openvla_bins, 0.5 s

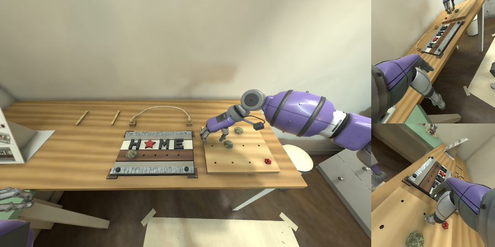R 120 70 538, -1 68 73, -100 1 -1, 54, tips 15 13 124, 24 81 125, 6 81 126, -10 40 66. L -458 248 306, 0 69 73, -50 63 -59, 93, tips 15 8 124, 21 -98 127, 4 -102 125, -12 -103 122. Base. Head 0 47. Camera 501, 0 -68 -73

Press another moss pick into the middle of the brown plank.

187 124 133 128 128 128 143 128 128 128 128 128 128 128 128 128 128 128 128 128 128 128 128 128 128 248 128 128 128 128 128 128 128 128 128 128 128 128 128 128 128 128 128
